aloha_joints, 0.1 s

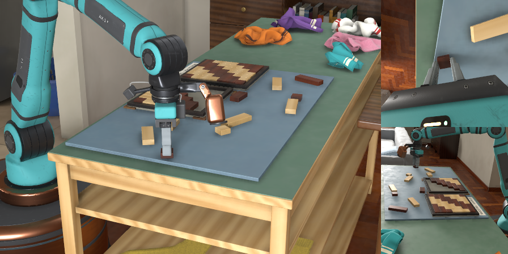R joints 39 17 90 0 73 -51, 649 -480 32, 0 0 -100, -20 98 0, 29. Camera 938 -1744 612, -17 91 -38, 98 18 -1
[0.686, 0.298, 1.565, 0.002, 1.276, -0.890, 0.26]

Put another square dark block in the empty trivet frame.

[0.685, 0.297, 1.556, 0.002, 1.288, -0.889, 0.00]
